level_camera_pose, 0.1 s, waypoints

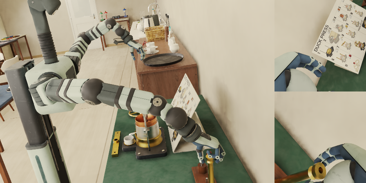R 160 558 759, -1 100 0, 100 1 -2, 33, tips 13 17 105, 20 63 105, 5 63 105, -8 33 55. L -53 376 1604, 0 100 0, -90 0 43, 39, tips 12 -14 104, 20 -65 106, 5 -65 105, -9 -34 56. Base. Camera 759, -5 34 94, 99 15 0
R540640440499600500600501498033t500500500i500500500m500500500r500500500 L487594651500600500410500543039t500500500i500500500m500500500r500500500 B500500500

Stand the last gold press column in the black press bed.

R540640440499600500600501498026t500504500i500496500m500496500
